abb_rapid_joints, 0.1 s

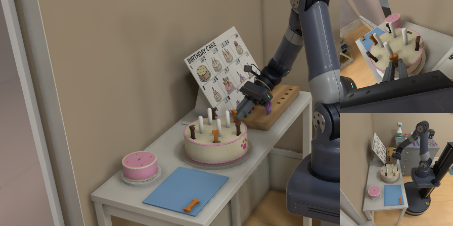R joints 41 29 111 59 70 -138, 408 -68 948, 41 71 -57, 86 -50 0, 13. Torso joints 465. Base. Camera -323 1450 1740, 50 -76 -41, -85 -51 -11
MoveAbsJ [41.5,28.9,111.3,58.6,70.4,-138.1], vmax, fine, tool0;
g_MoveTo 12.7;
Set_torso [464.5];
Set_base [0.0,0.0,0.0];

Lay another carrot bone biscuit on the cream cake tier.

MoveAbsJ [43.6,32.2,111.6,61.6,73.2,-143.2], vmax, fine, tool0;
g_MoveTo 12.4;
